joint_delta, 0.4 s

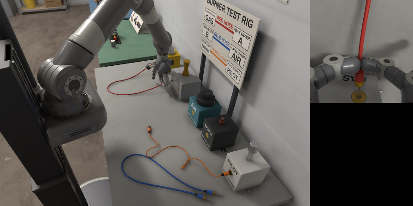R joints -24 53 6 89 -20 43 -58, 595 285 49, 2 0 -100, 15 99 0, 0, tips 0 -14 158, 30 95 176, 0 8 161, -30 95 176. Torso joints 880. Base. Camera 60 -673 804, 34 69 -64, 89 -46 -2

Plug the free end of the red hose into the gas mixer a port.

R500490501498498513497500t500519487i500500500m500469476r500500500 B500500500
